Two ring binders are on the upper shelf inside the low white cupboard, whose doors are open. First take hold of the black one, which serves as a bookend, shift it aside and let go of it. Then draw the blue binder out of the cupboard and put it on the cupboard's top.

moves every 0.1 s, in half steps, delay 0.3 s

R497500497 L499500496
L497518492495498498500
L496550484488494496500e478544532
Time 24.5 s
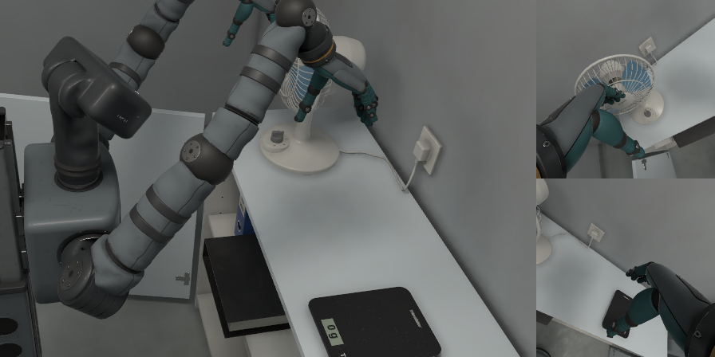C538 R549651490500600500596500527096t515488623i521606624m504606625r487607622l472604602e496650446 L515662572500600500404500473096t515512623i521394624m504394625r487393622l472396602e457669568

L494578477481490494500
L489592470477488496500
L484596463476486498500
R498502494 L478596459473486502500
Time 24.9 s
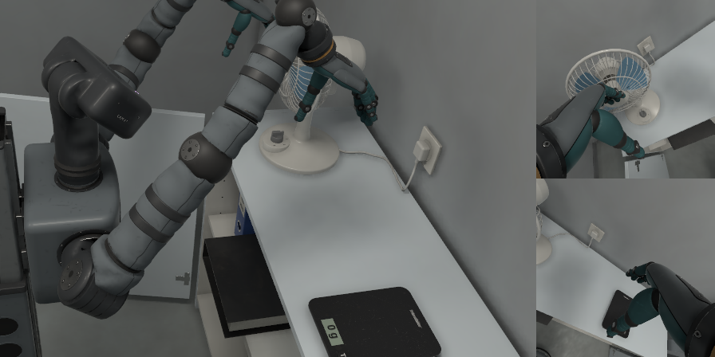C538 R549651490500600500596500527096t515488623i521606624m504606625r487607622l472604602e496650447 L515670570502600494405500470096t515512623i521394624m504394625r487393622l472396602e455673572

L473592457472484504500
L468590454473482508500
L466588453474480512500
L463588452473480514500
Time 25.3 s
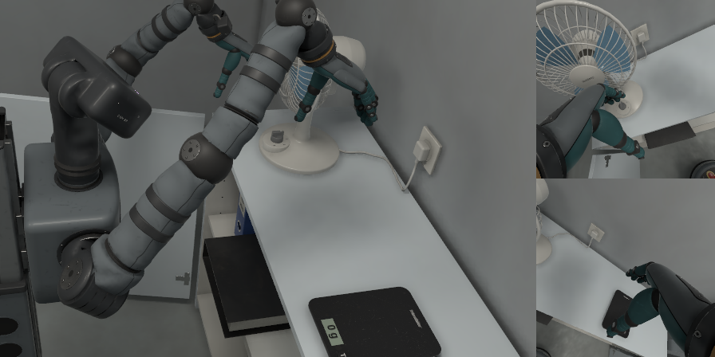C538 R549651490500600500596500527096t515488623i521606624m504606625r487607622l472604602e496650446 L512691562505597475408494461096t515512623i521394624m504394625r487393622l472396602e444689579

L461588453474480516500
L460586455475480518500
L462584456475480518500
L464582460475478518500
